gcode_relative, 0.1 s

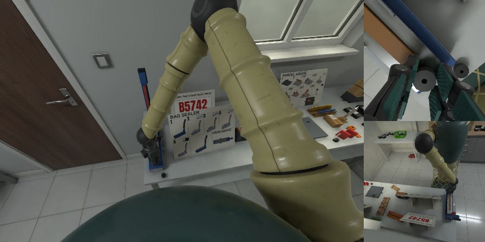R 501 96 107, 0 0 -100, -84 -54 0, 25. Base. Head -8 49. Camera 127 -10 847, 65 -9 -76, -13 -99 0

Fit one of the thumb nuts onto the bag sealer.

G91 G1 X0.0 Y0.0 Z0.0 A0.0 B0.0 C0.2 S36.0
